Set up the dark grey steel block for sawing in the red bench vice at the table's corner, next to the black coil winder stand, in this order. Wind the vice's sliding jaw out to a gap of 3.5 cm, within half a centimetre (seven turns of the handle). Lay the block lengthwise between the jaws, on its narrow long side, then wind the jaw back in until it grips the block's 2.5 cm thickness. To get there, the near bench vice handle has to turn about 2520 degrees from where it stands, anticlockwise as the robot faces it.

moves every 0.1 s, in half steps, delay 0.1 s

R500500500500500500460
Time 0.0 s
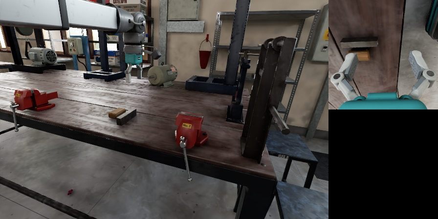C521 R472534415500600500465500406070e459485393

R502500493502496499460
R505500484505488496460
R510498472511478494460
R511498465515472493460
R514498460514468491460
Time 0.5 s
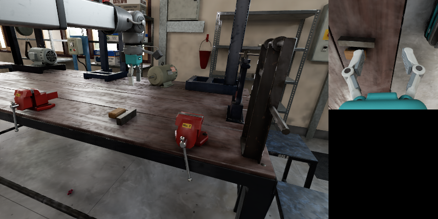C521 R473533411502600506476506403048e459485388

R513496458514468491460
R513496458513468489466
R513494458513468487500
R513494458513468487500
R513492458513468487500
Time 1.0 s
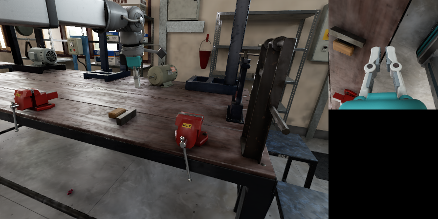C521 R477532401507598519505519402007e459485371

R513492458512468485500
R513490458512470485500
R514490460513470483500
R516488459511470482500
R513488458511470482500
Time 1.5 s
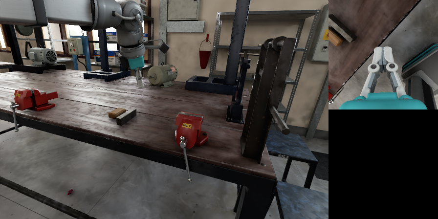C521 R481530388513592536539528413000e459485353

R513488458511470482500
R513486458510470480500
R513486458510472480500
R513484458510472478500
R514484460510472478500
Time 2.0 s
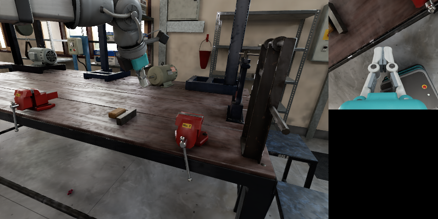C521 R485526376518585549567526430000e459485336

R514484460509474476500
R513482458509474476500
R513482458508474474500
R513482458508476474500
R513482462507478477500
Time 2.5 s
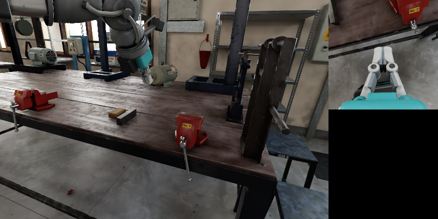C521 R489522365522576561587513452000e459485321

R512484467506480479500
R508486474504486482500
R506490481504490486500
R503494489502494493500
R503498495501498497500
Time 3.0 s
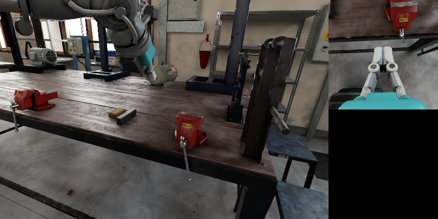C521 R492518357525568569594501466000e459485310

hold
hold
hold
R500508500e498508501
R500518500e498518501
R500530500e500530500
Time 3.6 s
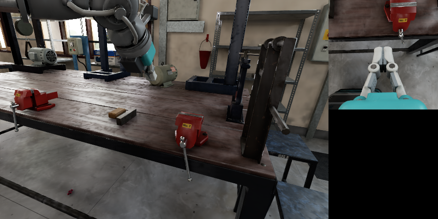C521 R492519357525568569594500466000e459485309

R500542500e501538502
R500552500e501544504
R500556500e502544506
R500554500e501544504
R500554500e501544504
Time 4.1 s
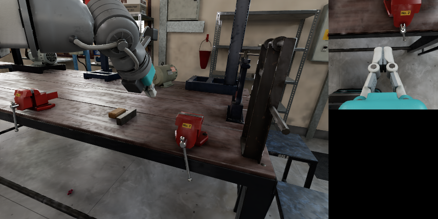C521 R492530357525569568594500466000e459496310

R500552500e501544502
R500550500e500544500
R500550500e500544500
R500552500e501544502
R500550500e500544500
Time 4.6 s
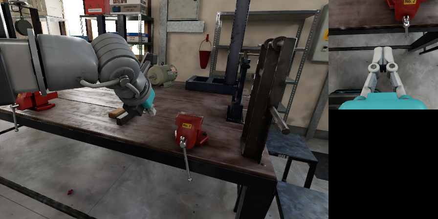C521 R492542357525569568594500466000e459508310

R500552500e501544502
R500552500e501544502
R500552500e501544502
R500548500e500544500
R500540500e499544496
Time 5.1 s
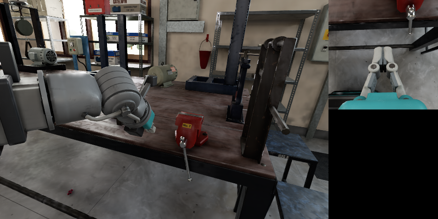C521 R492555357525569568594500466000e459521310

R500530500e499534496
hold
R500502500
hold
hold
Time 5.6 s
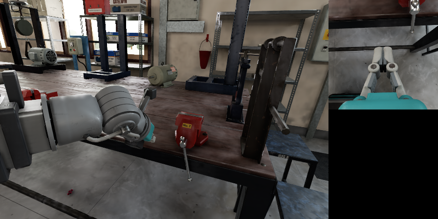C521 R492561357525568569594500466000e459528309

hold
R500506500
R500514500e500514500
R500526500e500526500
R500538500e500536500
R500550500e501544502
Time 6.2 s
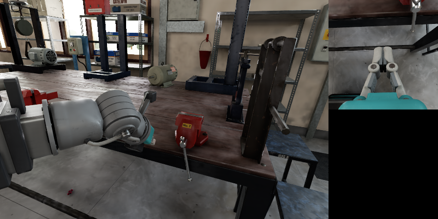C521 R492564357525568569594500466000e459531309

R500558500e502544506
R500556500e501544504
R500554500e501544502
R499550498e500544500
R500552500e500544500
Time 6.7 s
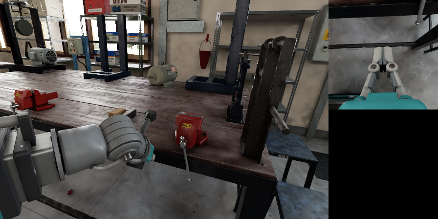C521 R492577357524569568594500466000e459543310

R500550500e500544500
R500552500e501544502
R500552500e500544500
R500550500e500544500
R500550500e500544500
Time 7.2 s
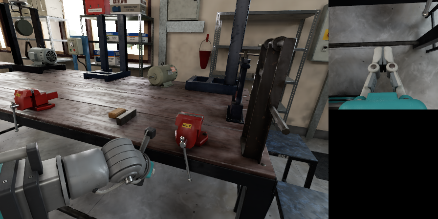C521 R492590357524569568594500466000e459556310

R502552499e500544500
R502546499e500544500
R500536500e496542495
R497522499e497526497
hold
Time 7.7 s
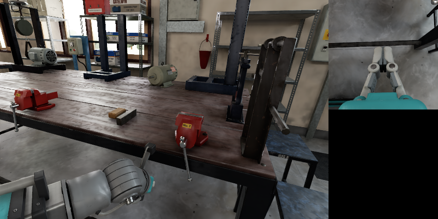C521 R492601357525568569594500466000e459568309

R500498500
hold
hold
R509490501508500497500
R518476503516500492500
